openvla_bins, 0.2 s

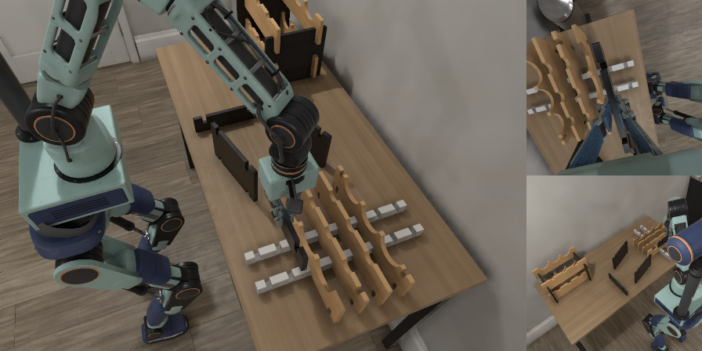R 45 88 808, 0 60 80, -94 28 -21, 11. Base. Camera 1642, 1 -60 -80

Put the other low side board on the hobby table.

118 93 128 128 123 122 1 128 128 128
